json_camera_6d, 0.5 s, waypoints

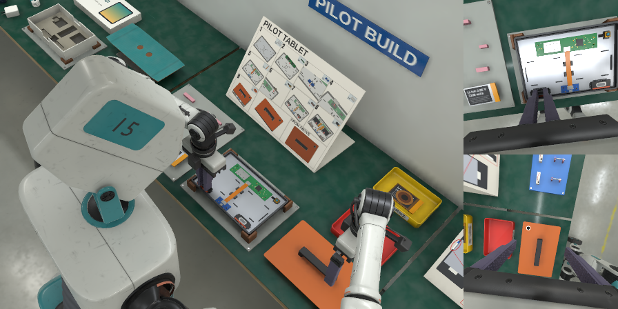R 279 257 1249, -3 60 80, -73 54 -43, 128. L -78 84 1516, -3 60 80, 69 59 -42, 14. Base. Camera 1313, 3 -60 -80
{"right": {"position": [0.279, 0.257, 1.249], "rotation": [0.685, 0.594, -0.421, -0.728, 0.537, -0.427], "gripper": 0.128}, "left": {"position": [-0.078, 0.084, 1.516], "rotation": [0.727, -0.540, 0.424, 0.686, 0.594, -0.420], "gripper": 0.014}, "base": [0.000, 0.000, 0.000]}

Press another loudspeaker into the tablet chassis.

{"right": {"position": [0.279, 0.257, 1.249], "rotation": [0.687, 0.591, -0.422, -0.726, 0.538, -0.427], "gripper": 0.128}, "left": {"position": [-0.079, 0.083, 1.517], "rotation": [0.727, -0.540, 0.424, 0.686, 0.594, -0.420], "gripper": 0.001}, "base": [0.000, 0.000, 0.000]}
